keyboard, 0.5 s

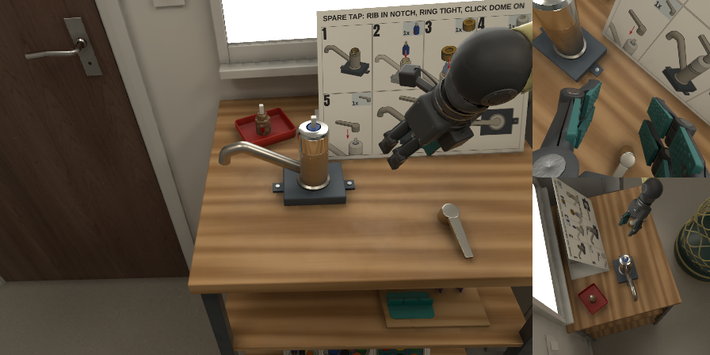R 204 463 547, -15 87 46, 92 -5 39, 58. Camera 1450, -5 69 72, 100 7 0

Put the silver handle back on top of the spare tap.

> d69 f60 s31 i3 e4
